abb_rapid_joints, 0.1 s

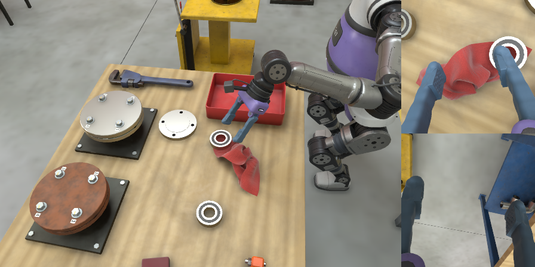R joints 119 9 -91 81 -62 98 -107, 445 6 200, 0 0 -100, 0 100 0, 100. L joints 84 80 -64 77 -113 80 26, 520 692 127, 45 33 -83, 53 -84 -5, 61. Torso joints 160. Camera 455 1271 809, 17 -62 -77, -98 -20 -6
T_ROB_R: MoveAbsJ [118.9,9.0,-90.9,80.7,-62.2,97.9,-106.5], vmax, fine, tool0;
T_ROB_R: g_MoveTo 100.0;
T_ROB_L: MoveAbsJ [83.6,79.9,-63.6,77.1,-113.4,80.4,25.8], vmax, fine, tool0;
T_ROB_L: g_MoveTo 61.5;
Set_torso [160.0];

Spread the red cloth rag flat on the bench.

T_ROB_L: MoveAbsJ [88.6,75.3,-62.4,67.9,-115.7,90.9,20.7], vmax, fine, tool0;
T_ROB_L: g_MoveTo 58.9;
